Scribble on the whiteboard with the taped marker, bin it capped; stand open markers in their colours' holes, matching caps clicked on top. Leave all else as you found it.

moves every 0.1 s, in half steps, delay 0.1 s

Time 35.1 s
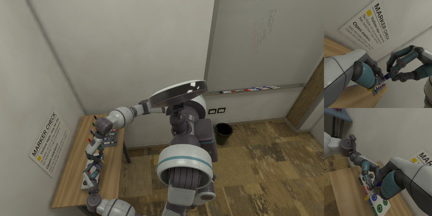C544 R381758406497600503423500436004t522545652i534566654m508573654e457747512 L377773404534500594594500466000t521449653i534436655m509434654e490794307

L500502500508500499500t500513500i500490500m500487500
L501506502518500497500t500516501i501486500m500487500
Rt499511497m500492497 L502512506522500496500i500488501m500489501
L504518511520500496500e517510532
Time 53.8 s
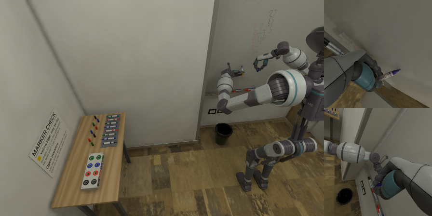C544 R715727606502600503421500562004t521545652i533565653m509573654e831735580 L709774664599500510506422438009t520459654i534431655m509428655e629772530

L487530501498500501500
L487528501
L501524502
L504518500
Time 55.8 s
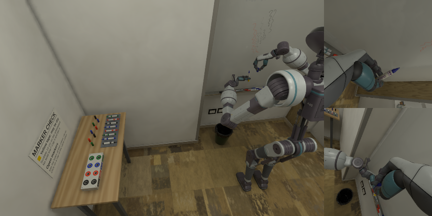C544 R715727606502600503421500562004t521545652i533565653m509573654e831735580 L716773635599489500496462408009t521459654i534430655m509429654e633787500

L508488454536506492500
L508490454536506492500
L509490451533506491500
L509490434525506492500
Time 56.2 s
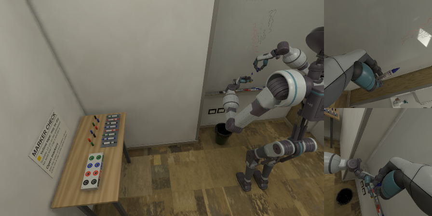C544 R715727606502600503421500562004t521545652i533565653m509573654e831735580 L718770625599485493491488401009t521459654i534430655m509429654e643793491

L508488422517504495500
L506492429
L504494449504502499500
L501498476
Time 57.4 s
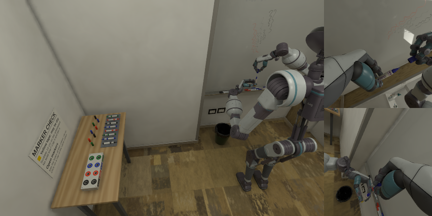C544 R715729604507600505421502562004t521545652i533565653m509573654e829734581 L719768607598484488488503401009t521459654i534430655m509429654e647796476

R499504498
hold
hold
R503512501499500498500
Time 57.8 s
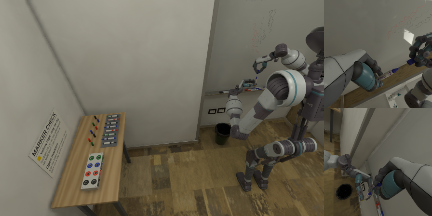C544 R715731603509599505421504562004t521545652i533565653m509573654e829734581 L720768607598484488488503401009t521459654i534430655m509429654e647796476

R505524502
R505532502
R505534502
R506536500
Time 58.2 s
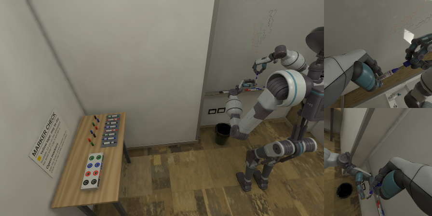C544 R716735603510599505421505562004t521545652i533565653m509573654e830736580 L719768607598484488488503401009t521459654i534430655m509429654e647796476

R506532500 Lt507468487i497515494m499514492
R503516501
R500506500
hold
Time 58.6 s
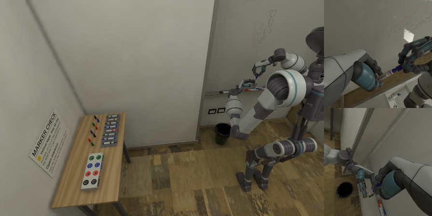C544 R717741603510599505421505562004t521545652i533565653m509573654e833739577 L720768607598484488488503401009t522459654i534430655m510429654e647796476

hold
R510500505496500512500
R518502508492500523500
R518506508493500520500m499488494
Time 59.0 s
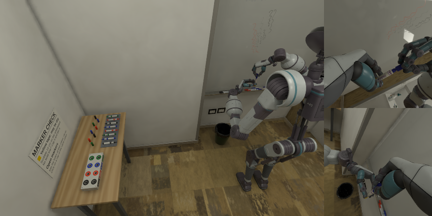C544 R717741604507600504421503562004t521545652i533565653m509573654e835740575 L719768607598484488488503401009t523459654i534429655m510429654e647796476

R510506503495500510500t498514495m499487494
R500506500500500504500t498512496m499488494
R493504498t498510496m500489495
R492504497
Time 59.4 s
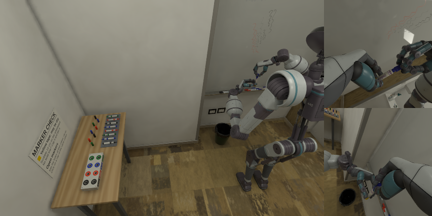C544 R719742604497600500421497562003t521545652i533566653m508573654e840744570 L720768607598484488488503401009t523459654i534429655m510430654e647796476

R493504498499500498500
R493504498503500490500
R492504497505500485500
R495506498506500483500t498513496m499488495 Lt505468488m498513494
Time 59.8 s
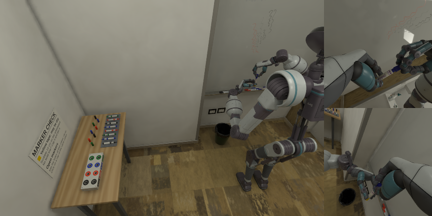C544 R718743604500600501421499561004t520544652i533565653m509572654e838743571 L720768607598484488488503401009t523459654i534429655m510429654e648796476

R497506499505500485500t498512496m499489495
R500504500503500490500t498514496i500499500m500488495
Rt498516495i500498500m500487494
Rt498514496i500499500m500488495
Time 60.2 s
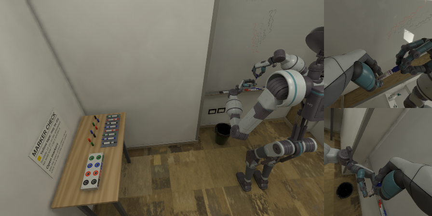C544 R717744604510599505421505562004t520545652i533565653m508572654e834741575 L719768607598483488488503401009t522459654i534429655m509429654e648796476

Rt498511497m499489495
R500500500i499500500
R500506500t498511496
R502514499
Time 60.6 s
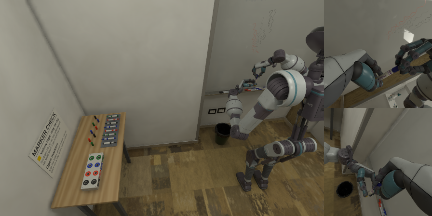C544 R718744604510599505421505562004t520545653i533565654m508573654e834741575 L720768607598484488488503401009t522459654i534429655m509429654e647796476

R503516501
R503514501t498512496
R502510499t498514495i500498499m500488494
Rt498516495i500497499m500487494
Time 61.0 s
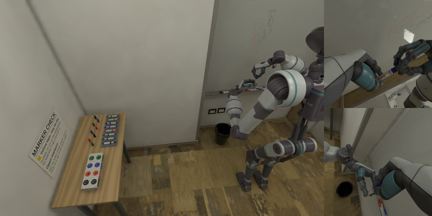C544 R718746604510599505421505562004t520545652i533566654m508572654e835742574 L720768607598484488488502401009t522459654i534429655m509429654e647796476

Rt498517494
hold
Rm499486494
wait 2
R500500500
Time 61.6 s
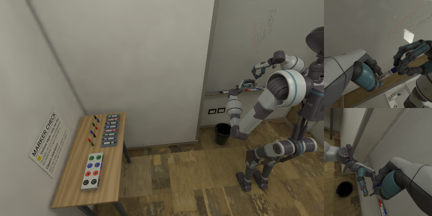C544 R718746604510599505421505562003t520545652i533565654m509572654e835742574 L720768607598484488488503401009t521459654i534429655m509429654e648796476

R499494498
R499492498
R497494499
Rt498511497i499500500m499489495
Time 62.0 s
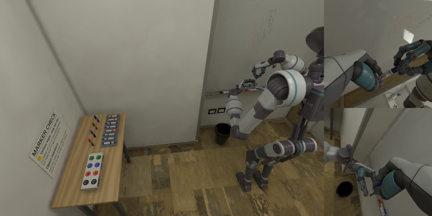C544 R718745604510599505421505562003t520545652i534565654m509573654e835741574 L719767607598483488488503401009t522459654i534429655m509429654e648796476

R500496500t498512496i500499500m499488494
Rt498515495i499498499m500487494
Rt499517494i499496498m500486493
Lt503476492i498512496m499510495
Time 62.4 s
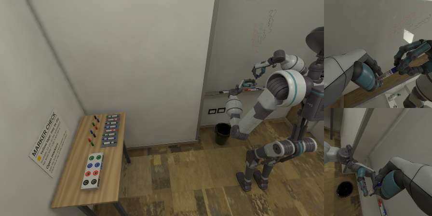C544 R718745604510599505421505562004t520545653i533565654m508573654e834741575 L719767607598483488488503401009t522459654i534429655m509429654e648796476

Ri500497499 L498504501t501492498i499504499m499504499
L494504500t500501500i500499500m500499500
L475508503
L454510507i500499500m500499500
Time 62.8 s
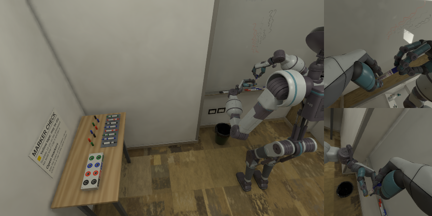C544 R718744604510599505421505562003t520545653i534565654m509573654e834741575 L719767607598483488488503401012t522461654i534429655m509429654e647796476

Rt498514495i499500500m499487494 L429512511501502504500t500500499i500499500m500499500
R498504501t498511496i500501500m499489494 L416510511503502512500t500502500i500495500m500496500
R498524501m499489495 L426506509504500522500t499505499i500492499m500493500
R500550500 L446498504505500530500t499507500i500490499m500490500e419464512
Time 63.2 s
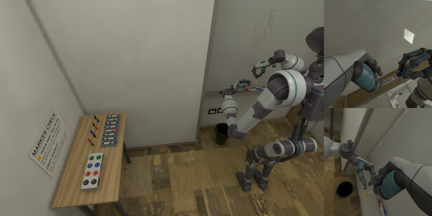C544 R718744604510599505421505562003t520545653i534565654m508573654e834741575 L705770609598488487487503401014t522461653i534427655m509427654e640794477

R502578499 L458494502506502536500t499509500i500489500m500489500e415460514
R502598499 L462490502506502536500t500508500i500491500m500491500e420458516
R501610497i499499500 L462492502506502536500t500505500
R500610500501502502500t498514495i499498499m500488494 L461488500508502536500
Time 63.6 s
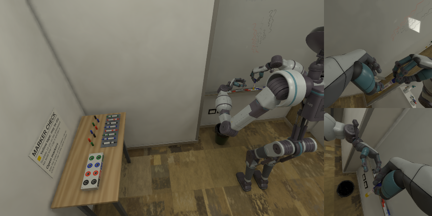C544 R718760604510599504421505562004t520545652i534566654m508572654e837748568 L695770609598512486486504401035t521470653i534414655m509414654e623786480

R496608501501506502500t499516495i499497499m500487494 L461484500508502536500
R492608501501506502500t499517494e507540458 L463486499506502536500
R484608502499506503500m500486493e498538462 L463484499508500536500
R477606507500506504500e486542465 L463484497508500536500
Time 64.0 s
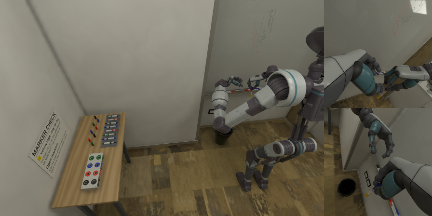C544 R717784604510599504423505564003t520545652i533565654m508573654e839757559 L686769609591539486483504402040t521472653i534412654m509412654e608776483

R466604507501506504500e473544470 L464482497505502535500
R461600509501508504500e465544475 L464482497505502535500
R451596511501508504500 L466480496508502536500
R447594512501506504500 L468480495508502536500
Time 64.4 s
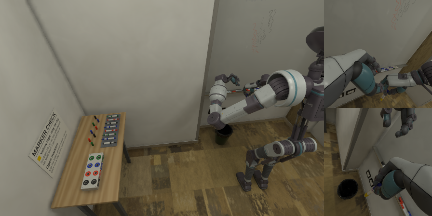C544 R709809606508600502427504568003t520545652i533565654m510573654e831769551 L677766609575565488481504402040t521472653i534412654m509412654e594762485

R443592514501506504500 L468478495506502536500
R443592514501508502500 L468478495506502536500
R445592513501508502500e438532485 L470480495508502536500
R445592513501506504500e441528487 L469480493507502534500
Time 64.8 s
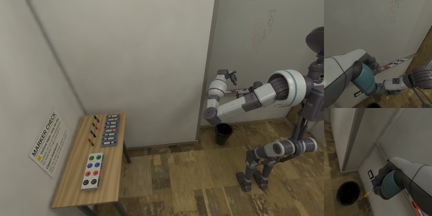C544 R698827608507600501430504571003t520545652i533565654m510573654e821775549 L670762608557581491479503402040t521472653i534412654m509412654e587754488

R449596513501506504500e441528482 L469478493505500535500
R454600509501506504500e442530478 L472480494506502536500
R465600509501508504500e447526475 L473480496506502536500
R472604506501508504500e451524474 L470482495505502535500
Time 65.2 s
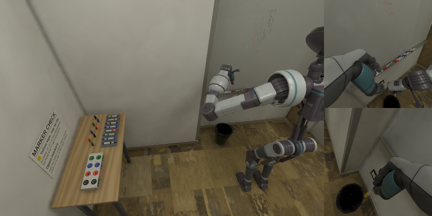C544 R687848611505600501433503575003t520545652i533565654m510573654e808781546 L663759606534594494478502403040t521472653i534412654m509412654e582745491

R483606505502506506500 L470480495507502534500
R490608502501506504500 L472484494507502534500
R496606501501508504500 L481486495505502528500
R498608501501508504500 L486492497503500518500
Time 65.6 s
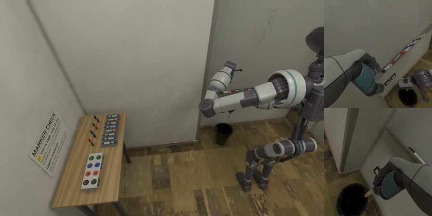C544 R683871612503600500437502578003t520545652i533565654m510573654e797786540 L655755605509600499476501403040t521472653i534412654m509412654e578738494

R501610502501508504500e447512480 L493496498501500508500
R500604500501506504500 L497498499
R500580500501504504500t500517494i500499500m498485492
R500552500501504502500
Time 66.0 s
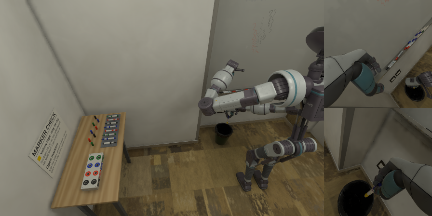C544 R683895612501600499441501581003t520545652i533565654m510573654e785788536 L653754605500600500476500403040t521472653i534412654m509412654e577736495

R501522502
R500506500
Rt499514495m499487494
Rt498510497i499500500m500489496
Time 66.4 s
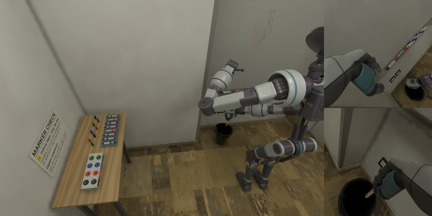C544 R683902612500600500443500582003t521545652i534565654m508572654e780789535 L653754605500600500476500403040t521472653i534412654m509412654e577736495

hold
R500502500m500489495 L500502500
R500512494e497514488 L500514500e500510500
R501530487498500501500e496538474 L499530498498500501500e498522501
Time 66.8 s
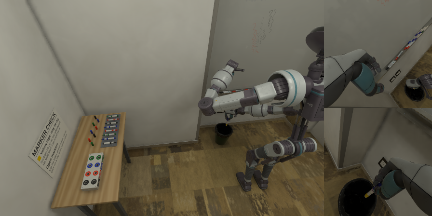C544 R683902612500600500443500582004t521545653i533566654m509573654e780789535 L653754605500600500476500403040t521472653i534412654m509412654e577736495

R502546484t498512496i500499499e498560467 L501544497e495538504
R502550493e495566470 L500548500e493544505
R500552500500500500500t498511496e488564475 L500552500500500500500e494546502
R499544503t498513496e490560480 L500544500e495544504
